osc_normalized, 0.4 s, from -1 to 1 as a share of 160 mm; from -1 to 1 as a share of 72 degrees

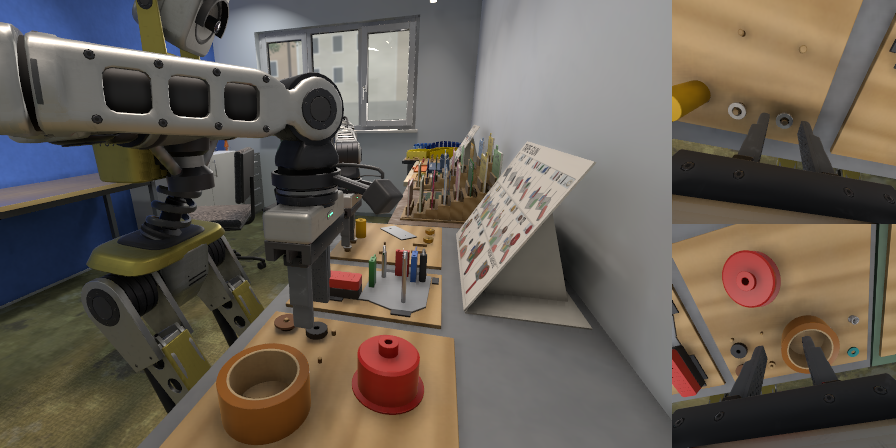R 410 -268 123, 0 0 -100, 1 -100 0, 44. L 322 193 34, 0 0 -100, 2 -100 0, 36. Base. Camera 542 -583 323, -29 91 -30, 95 30 -2

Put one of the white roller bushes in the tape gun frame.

[0.000, 0.000, 0.000, 0.000, 0.000, 0.000, 0.19, -0.003, -0.008, -0.075, 0.000, 0.000, 0.000, 0.34, 0.000, 0.000, 0.000]
